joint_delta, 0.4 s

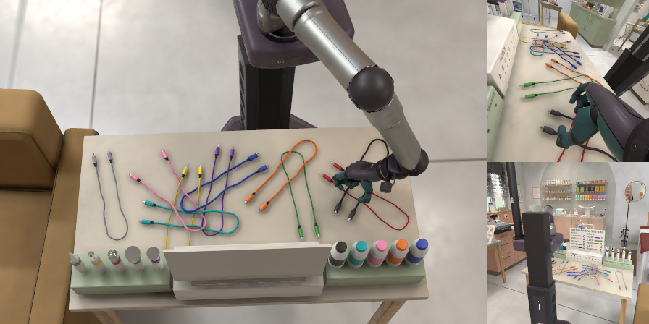R joints -18 84 21 78 126 -70 32, 437 115 868, 26 -27 -93, -70 -71 1, 32, tips 16 12 114, 16 75 108, 6 43 75, -10 40 66, -21 39 60. Torso joints 914. Base. Camera 1097 -319 2581, -44 8 -90, 22 98 -1

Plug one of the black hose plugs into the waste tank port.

R484546507424510483491484t501512492i501493500m500500500r500500500l500500500 B500500500
